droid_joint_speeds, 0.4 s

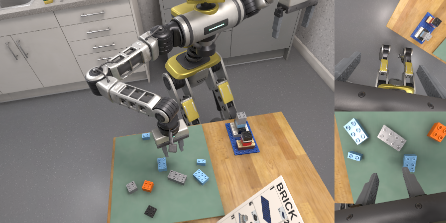R joints 79 78 -80 107 -92 91 37, 392 -388 110, 0 0 -100, -15 -99 0, 46. L joints 131 30 -91 93 -53 106 -117, 370 105 386, 0 0 -100, -9 -100 0, 110. Torso joints 324. Base. Camera 851 -563 823, -65 25 -72, 48 87 -13

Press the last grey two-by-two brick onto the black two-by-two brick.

[-0.13, 0.20, 0.02, -0.57, 0.01, -0.13, -0.97, 0.58, 0.00, 0.00, 0.00, 0.00, 0.00, 0.00, 0.00, 0.00, 0.000, 0.000, 0.000, 0.000]
